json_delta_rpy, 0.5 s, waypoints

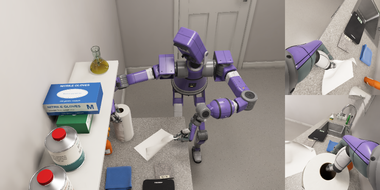R 495 -474 211, 8 37 -93, 100 -4 7, 27, tips 14 11 124, 22 53 127, 4 54 129, -13 49 123. L 553 -151 94, 0 -93 -37, -65 -28 70, 0, tips 12 -39 125, 17 -50 125, 6 -45 63, -10 -43 56. Camera 1507 -228 1342, -73 -7 -68, -3 100 -7

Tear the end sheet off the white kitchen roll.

{"right": {"position": {"x": -0.2, "y": -0.8, "z": -1.1}, "rotation": {"roll": 0.1, "pitch": 0.1, "yaw": -0.3}, "grip": 0.13, "thumb": {"thumb_x": 6.5, "thumb_y": 54.8, "thumb_z": -20.0}, "index": {"index_x": -5.0, "index_y": -31.0, "index_z": -16.0}, "middle": {"middle_x": 0.8, "middle_y": -21.2, "middle_z": -12.1}, "ring": {"ring_x": 0.6, "ring_y": -2.7, "ring_z": -1.2}}, "left": {"position": {"x": 6.6, "y": 9.1, "z": -14.0}, "rotation": {"roll": -1.7, "pitch": 2.7, "yaw": 0.0}, "thumb": {"thumb_x": 4.5, "thumb_y": -15.0, "thumb_z": -4.8}, "index": {"index_x": 2.0, "index_y": 13.3, "index_z": -4.8}, "middle": {"middle_x": 0.0, "middle_y": 0.2, "middle_z": 0.1}, "ring": {"ring_x": 0.0, "ring_y": 0.7, "ring_z": 0.6}}}
